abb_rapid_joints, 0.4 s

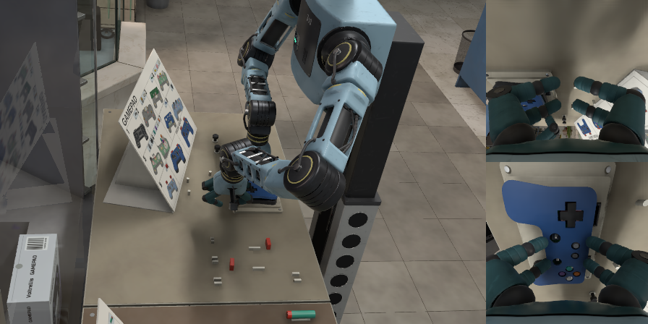R joints 20 20 -85 111 21 -93 86, 195 2 38, 0 0 -100, 100 1 0, 47, tips 19 -31 115, 19 32 115, -19 32 115, -19 -32 115. L joints 39 57 -90 120 49 -50 -112, 283 116 52, 0 -35 -94, 100 -1 1, 16, tips 19 16 109, 19 -16 109, -19 -16 109, -19 16 109. Torso joints 892. Base. Camera 520 1326 1069, -18 -79 -58, -98 13 12
T_ROB_R: MoveAbsJ [20.1,19.9,-85.5,111.3,21.5,-92.7,85.9], vmax, fine, tool0;
T_ROB_R: g_MoveTo 47.0;
T_ROB_R: Set_thumb [18.6,-31.4,115.0];
T_ROB_R: Set_index [18.6,31.8,115.4];
T_ROB_R: Set_middle [-18.6,31.6,115.2];
T_ROB_R: Set_ring [-18.6,-31.6,115.3];
T_ROB_L: MoveAbsJ [39.0,57.0,-90.1,120.3,49.4,-50.2,-111.7], vmax, fine, tool0;
T_ROB_L: g_MoveTo 16.0;
T_ROB_L: Set_thumb [18.6,16.3,109.2];
T_ROB_L: Set_index [18.6,-15.9,108.9];
T_ROB_L: Set_middle [-18.6,-15.7,109.0];
T_ROB_L: Set_ring [-18.6,15.7,108.9];
Set_torso [891.8];
Set_base [0.0,0.0,0.0];

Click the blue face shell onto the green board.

T_ROB_R: MoveAbsJ [19.9,19.7,-85.7,110.1,21.1,-91.7,85.7], vmax, fine, tool0;
T_ROB_R: g_MoveTo 32.1;
T_ROB_R: Set_thumb [18.6,-19.5,110.1];
T_ROB_R: Set_index [18.6,14.9,108.4];
T_ROB_R: Set_middle [-18.6,14.6,108.2];
T_ROB_R: Set_ring [-18.6,-14.8,108.4];
T_ROB_L: Set_thumb [18.6,16.4,109.3];
T_ROB_L: Set_index [18.6,-15.8,109.0];
T_ROB_L: Set_middle [-18.6,-15.3,108.2];
T_ROB_L: Set_ring [-18.6,15.9,109.0];
